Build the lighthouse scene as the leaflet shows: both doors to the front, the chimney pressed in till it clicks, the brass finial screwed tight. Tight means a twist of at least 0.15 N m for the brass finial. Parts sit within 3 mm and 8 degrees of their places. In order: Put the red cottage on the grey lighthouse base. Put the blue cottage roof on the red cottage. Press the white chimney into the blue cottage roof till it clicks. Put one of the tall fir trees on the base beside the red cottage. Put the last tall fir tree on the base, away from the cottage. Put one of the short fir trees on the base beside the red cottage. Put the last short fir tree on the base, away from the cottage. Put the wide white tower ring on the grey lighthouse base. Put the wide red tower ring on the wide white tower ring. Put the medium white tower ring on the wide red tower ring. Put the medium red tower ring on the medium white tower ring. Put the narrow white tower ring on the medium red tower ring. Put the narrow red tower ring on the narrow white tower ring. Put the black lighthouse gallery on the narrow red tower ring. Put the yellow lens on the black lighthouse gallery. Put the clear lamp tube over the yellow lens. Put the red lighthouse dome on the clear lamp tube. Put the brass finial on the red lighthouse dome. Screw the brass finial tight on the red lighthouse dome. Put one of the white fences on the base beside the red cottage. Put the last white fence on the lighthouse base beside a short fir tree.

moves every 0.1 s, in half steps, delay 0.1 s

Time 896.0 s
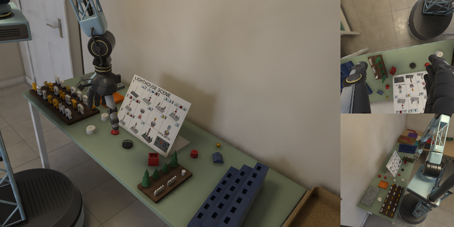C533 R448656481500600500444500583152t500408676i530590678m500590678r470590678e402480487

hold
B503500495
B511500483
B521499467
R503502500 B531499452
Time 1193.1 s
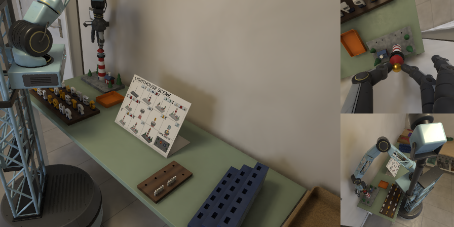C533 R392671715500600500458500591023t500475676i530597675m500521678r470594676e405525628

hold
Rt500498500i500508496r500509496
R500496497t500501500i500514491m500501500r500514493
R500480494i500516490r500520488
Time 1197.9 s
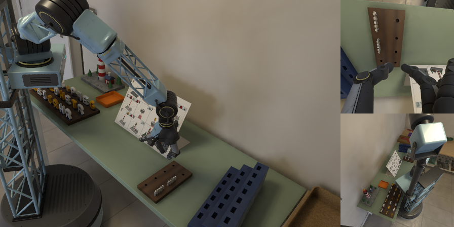C533 R513707480506598518426492567019t500478676i530625657m500520678r470622660e426560460

R536546432499500498500
R524542458499500498500
R513534481
R503520495
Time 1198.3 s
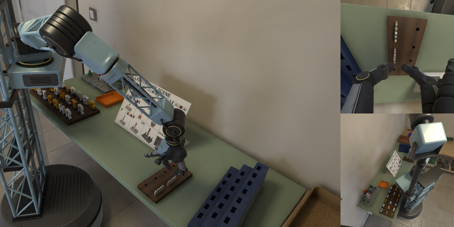C533 R519716470506598518426492567019t500478676i530625657m500520678r470622660e428571457

R500506500
hold
hold
hold
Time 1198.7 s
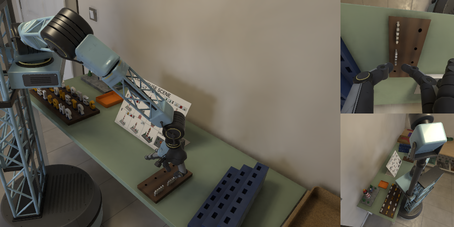C533 R519717470507598518426493567019t500478676i530625657m500520678r470622660e429572457

R500502500
R501514502
R501530502
R501540502
R501542502t500501500m500499500r500503497
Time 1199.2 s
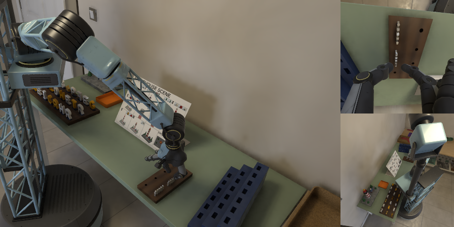C533 R519721470506598518426493567019t500478676i530625657m500520678r470622660e430575457

R500536503t500500501m500500501
R501526502t500503499i500499501m500496499r500502498
R500514500t500501500i500499500m500499500r500504497
R500506500t500504500m500496500
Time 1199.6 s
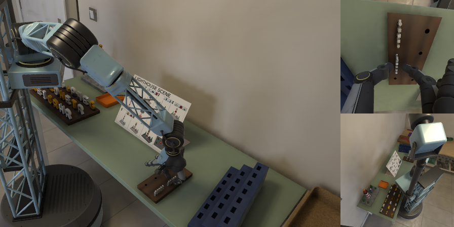C533 R519728470506598518426493567017t500479676i530625657m500519678r470621661e432580457

Rt500504501i500500499m500497501
Rt500504500m500496500
Rt500505500m500495500
Rt500505500m500495500
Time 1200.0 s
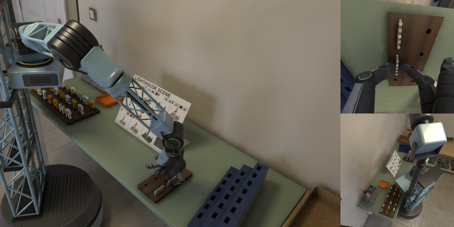C533 R519728470507598518426493567010t500483676i530619662m500515678r470624657e432580457

Rt500505500m500495500
Rt500505500m500495500
R500496500t500502499m500496498r500499501
R499482498t500504498i500503498m500492496r500495504
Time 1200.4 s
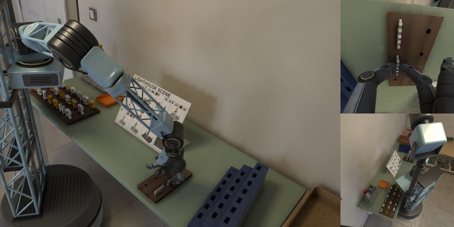C533 R519728470507598518426493567003t500486676i530619662m500512679r470625657e432579457

R497462503t500507496i500498502m500487494r500493506
R486446520500496500500i500494505m500489495r500493506
R471440543500490500500t500508497i500491507m500488495r500492506
R452446570501486502500i500492506r500492506
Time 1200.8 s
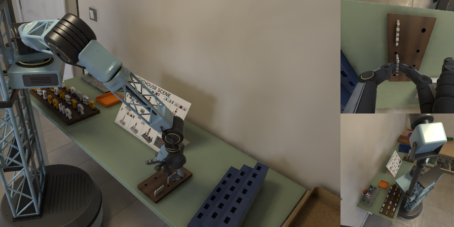C533 R517720473507598518425493565001t500487675i530616664m500511678r470618663e429570458

R438456591501482502500i500494504r500492506
R435466602500478503500r500492505
R434472604500476503500i500497502r500492505
R434480610501476502500i500495503r500494504
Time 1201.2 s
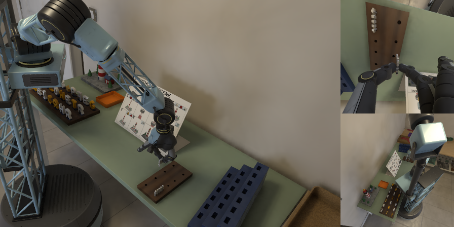C533 R504711491504598517416493554001t500487676i530609670m500511678r470608670e427555464

R431486613501476502500r500493504
R429486614500476503500
R429488614498476501500i500497501r500498501
R427490611501476502500i500497501r500498501
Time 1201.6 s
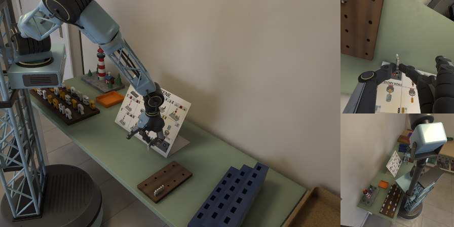C533 R489708514500599517408493539001t500487676i530604672m500511678r470600674e430544475

R425492609501474502500i500497502
R428494610500474503500i500495502
R431494610498474501500
R430492608498474501500i500498501r500499500e533470580
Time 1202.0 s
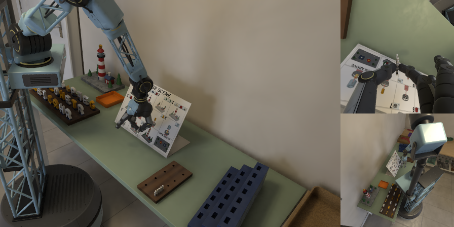C533 R474707537497599516403493522001t500487676i530599675m500511678r470599675e436535491

R427488605498474501500i500497501e529468586
R426486601500476503500e526470588
R426486601500476503500r500497501e523482570
R428486600498476501500e521496548
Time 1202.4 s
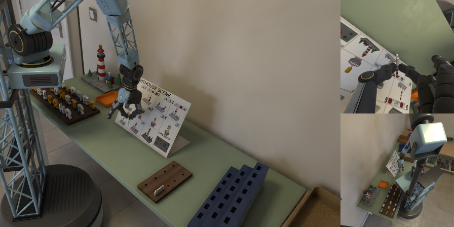C533 R458704559494599514400493504001t500487676i530595676m500511678r470598675e441529510

R430486600498476501500e523496560
R436488603500478500500e524490585
R437490605500478500500e523490599
R437492605500476500500e521494604
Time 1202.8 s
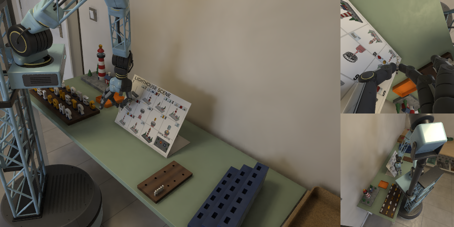C533 R444701580492599512401493487001t500487676i530595676m500511678r470596676e446527528

R434494604501476502500e519500605
R435496612501476502500e520506602
R438498615501476502500e520514599
R442502616501476502500
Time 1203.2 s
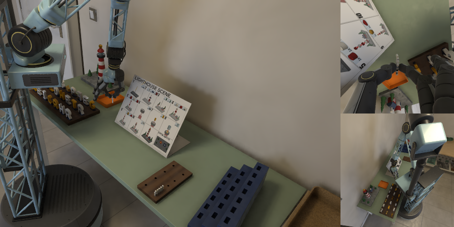C533 R430700603490599510405493470001t500487676i530595676m500511678r470596676e449527550

R445508619503476503500
R446512621504476502500
R446514621504476502500e520544596
R450516620503478500500e519550592
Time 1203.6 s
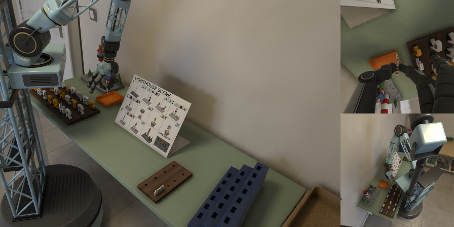C533 R419702624487599509411493456001t500487676i530595676m500511678r470596676e452532566

R456518620503478500500
R457520622504478502500
R456522623504478502500
R457528622503480500500e506568593
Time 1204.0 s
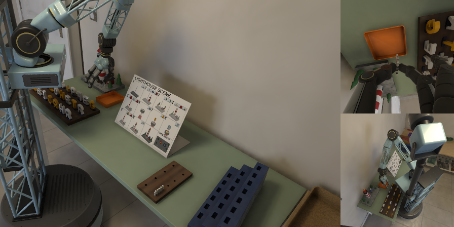C533 R407706653484598508421493440001t500487676i530595676m500511678r470596676e456547591

R460534619503480500500
R463538604501482502500
R469542583503484500500
R479542555503490500500
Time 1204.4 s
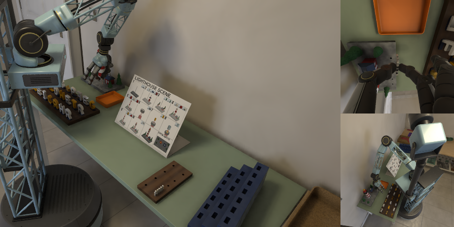C533 R399714676482598506430492429001t500487676i530595676m500511678r470596676e455562609

R489538530503496500500
R496524511
R497510503
hold
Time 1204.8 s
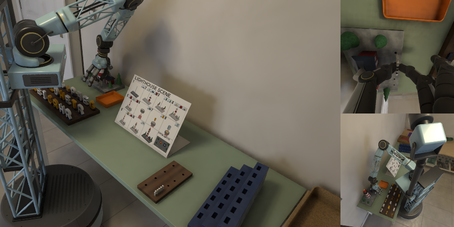C533 R396720682482598506432492427001t500487676i530595676m500511678r470596676e455568614

hold
hold
hold
R501508502
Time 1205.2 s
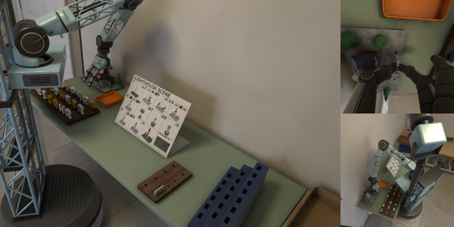C533 R396720682482598507432493427001t500487676i530595676m500511678r470596676e455567614

R503518503
R501524502
R501522502
R500520500e505522506
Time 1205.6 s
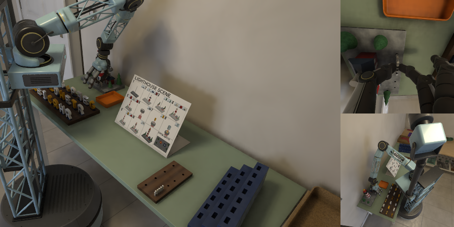C533 R396725683482598507432493427000t500488675i530595676m500509677r470596676e455571616

R500518500r500499500e504518505
R500512500m500492497
hold
Rm500491496
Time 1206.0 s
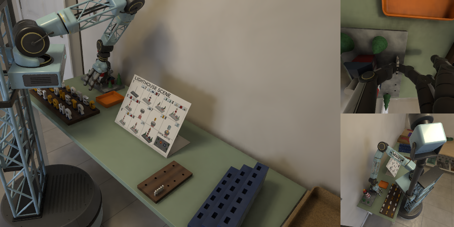C533 R396727683482598507432493427000t500489675i530595676m500508677r470594676e455573617

Rt500506497m500491496
R500500500
hold
Rt500506498
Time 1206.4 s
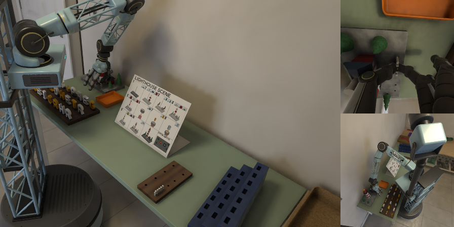C533 R396727683482598507432493427000t500489675i530595676m500508677r470594676e455573617

hold
Rt500504499i500502499m500492497r500502499
Rt500502499m500497499
R500500500500502500500t500499500i500504498m500501500r500504498
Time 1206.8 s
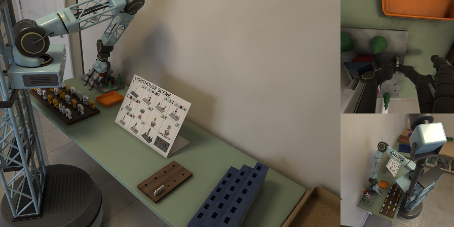C533 R396727683482598507432493427000t500489675i530596676m500508677r470595675e455573617

Rt500499500i500503499m500501500r500503499
R499500498500498500500t500498500m500501500
Rm500501500
Rt500497499m500502499
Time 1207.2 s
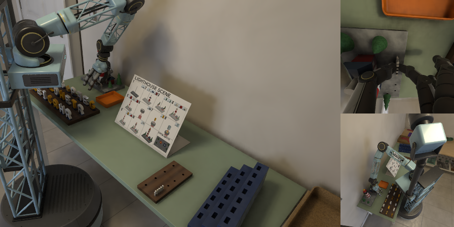C533 R396727683482598507433493426001t500487675i530599674m500511678r470599674e455573617

Rt500496499m500504499
Rt500495499
Rt500497500i500503498r500503498
Rt500498501i500514492m500502501r500514492
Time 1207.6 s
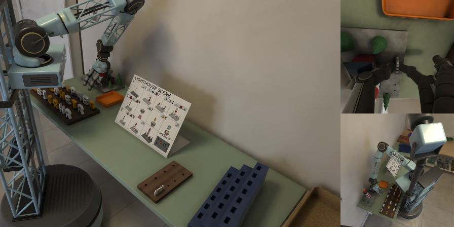C533 R396727683482598507433493426008t500483674i530599674m500514677r470599674e455573617

Ri500516490r500519488
R503484497t500499501i500518488r500519488
R503462492t500498501i500513490m500503501r500512491
R512450465497506500500t500496500i500510492m500505500r500508494
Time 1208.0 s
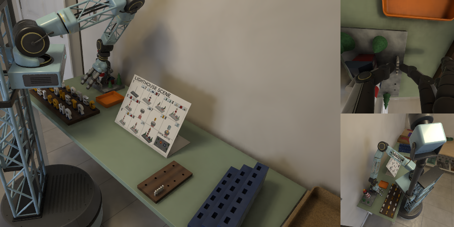C533 R397724682482598507433493426011t500481676i530619662m500516678r470621660e455570615

R523450432495512497500t500496500r500503497
R533460400495518497500m500503500r500503497e500428436
R537468384495520494500r500505496e501430431
R537480378493520495500i500501499e498436433
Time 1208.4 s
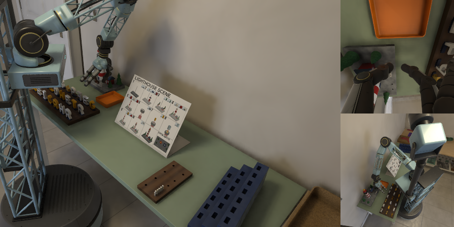C533 R403715664486599506424493435019t500478676i530624658m500520678r470620661e455555603

R537486378492522497500e494442439
R537490375492524497500e496448437
R538488372490524495500e495452436
R538488372488528495500e493456434
